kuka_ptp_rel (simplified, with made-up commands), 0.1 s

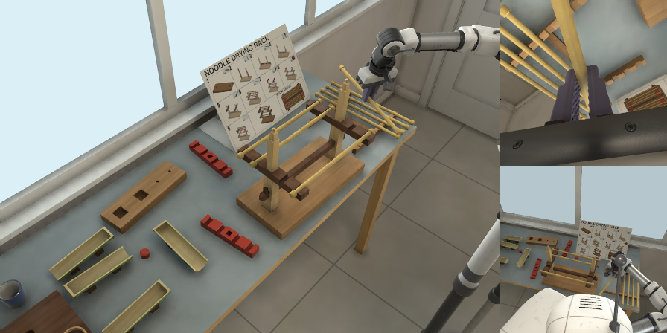R joints 49 96 -85 117 -92 89 -104, 704 75 197, 18 -2 -98, 13 99 1, 11. Torso joints 680. Base. Camera -162 963 1100, 61 -32 -72, -47 -88 0

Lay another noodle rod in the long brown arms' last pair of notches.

PTP_REL {A1 -1.23, A2 1.74, A3 2.24, A4 1.56, A5 2.90, A6 1.96, A7 8.43}
GRIP(0.0)
